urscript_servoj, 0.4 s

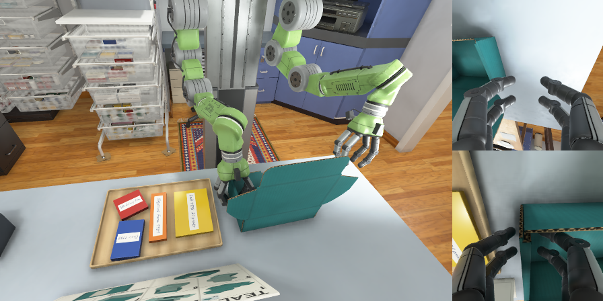R joints -12 -20 64 62 38 -111 -46, 524 -95 911, 25 8 -97, -9 99 6, 34, tips 19 -26 146, 18 24 146, -18 23 145, -18 -26 146. L joints 18 -22 85 56 68 -137 -51, 513 267 1030, 25 -20 -95, 4 98 -20, 39, tips 18 27 147, 18 -27 146, -18 -28 146, -18 27 147. Torso joints 767. Base. Camera 955 -227 1500, -74 16 -65, 17 98 5
servoj([-0.2131, -0.3477, 1.1248, 1.0801, 0.6578, -1.9443, -0.8081]) # right
rq_move(185) # right
set_thumb([0.019, -0.026, 0.146]) # right
set_index([0.018, 0.024, 0.146]) # right
set_middle([-0.018, 0.023, 0.145]) # right
set_ring([-0.018, -0.026, 0.146]) # right
servoj([0.3154, -0.3902, 1.4840, 0.9747, 1.1898, -2.3869, -0.8890]) # left
rq_move(177) # left
set_thumb([0.018, 0.027, 0.147]) # left
set_index([0.018, -0.027, 0.146]) # left
set_middle([-0.018, -0.028, 0.146]) # left
set_ring([-0.018, 0.027, 0.147]) # left
set_torso([0.767])
set_base([0.000, 0.000, 0.0000])

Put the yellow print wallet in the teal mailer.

servoj([-0.1931, -0.3430, 1.1869, 1.0558, 0.7342, -2.0312, -0.7712]) # right
rq_move(175) # right
set_thumb([0.019, -0.028, 0.146]) # right
set_index([0.018, 0.028, 0.146]) # right
set_middle([-0.018, 0.027, 0.147]) # right
set_ring([-0.018, -0.028, 0.146]) # right
rq_move(176) # left
set_thumb([0.018, 0.028, 0.147]) # left
set_index([0.018, -0.028, 0.146]) # left
set_ring([-0.018, 0.028, 0.147]) # left
set_base([0.000, 0.000, -0.0001])
